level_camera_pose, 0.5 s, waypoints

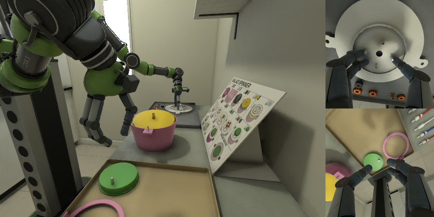R -106 145 292, -1 100 -1, -60 -1 -80, 33, tips 0 -26 146, 12 24 146, -12 24 146. L 107 303 1055, 0 100 0, 0 0 -100, 56, tips 0 37 145, 12 -40 146, -12 -31 145. Base. Camera 336, 0 29 96, 100 1 0
R474536323499600499440499420033t500500500i500500500m500500500 L527576514500600500500500400056t500500500i500500500m500500500 B500500500

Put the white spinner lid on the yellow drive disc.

R474532323500600500440499420033 L527572514500600500500500400040t500492499i500510499m500501500
